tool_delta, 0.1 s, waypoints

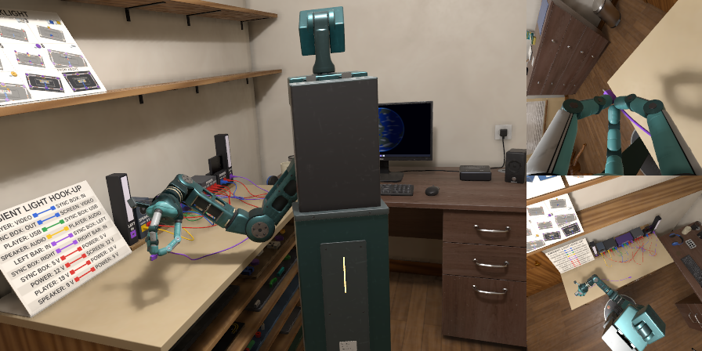R -317 446 1055, -14 69 -71, 12 72 68, 3, tips 0 -13 152, 8 5 149, -7 4 148. Base. Camera 1426, -2 25 97, 100 9 0

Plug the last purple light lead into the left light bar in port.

R500501499500500500498t500500500i488493492m514492489 B500500505
